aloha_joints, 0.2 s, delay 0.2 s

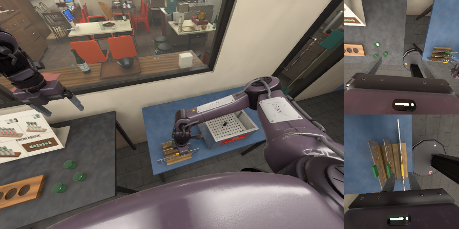R joints 79 33 -117 110 -62 -20 71, 350 -121 164, 0 -1 -100, -100 -4 0, 36. L joints 141 41 -145 93 -73 35 128, 514 331 481, 0 0 -100, 0 -100 0, 110. Torso joints 897. Base. Camera 129 -16 840, 58 -15 -80, -24 -97 0
[2.470, 0.721, -2.527, 1.617, -1.275, 0.613, 2.242, 1.00, 1.377, 0.584, -2.034, 1.915, -1.080, -0.342, 1.247, 0.33, 0.897, 0.000, 0.000, 0.000]

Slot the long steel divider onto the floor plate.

[2.470, 0.722, -2.527, 1.617, -1.275, 0.614, 2.241, 1.00, 1.324, 0.560, -2.052, 1.852, -1.028, -0.369, 1.204, 0.33, 0.897, 0.000, 0.000, 0.000]
